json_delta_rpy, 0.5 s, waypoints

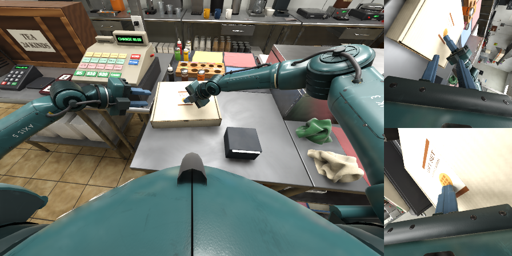R 614 29 70, 43 56 -71, -43 -56 -70, 0. L 485 173 188, 59 -63 -50, 27 -43 86, 36. Base. Head 0 52. Camera 105 0 495, 62 0 -79, 0 -100 0

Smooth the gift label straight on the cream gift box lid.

{"right": {"position": {"x": -1.0, "y": -0.1, "z": -4.3}, "rotation": {"roll": 0.1, "pitch": -0.1, "yaw": -0.7}}, "left": {"position": {"x": -0.1, "y": -0.1, "z": -0.2}}, "base": {"forward": -0.1, "left": 0.0, "turn_left": 0.0}, "head": {"pan": -0.2, "tilt": -0.1}}
